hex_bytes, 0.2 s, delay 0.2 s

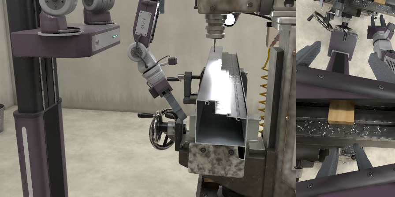R 111 388 1157, 55 83 -10, 4 -15 -99, 36. L 36 48 1331, 0 100 0, -20 0 -98, 110. Camera 1326, 0 27 96, 100 1 0

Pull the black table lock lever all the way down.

76B8048668217C3646ACB800800800800800800000
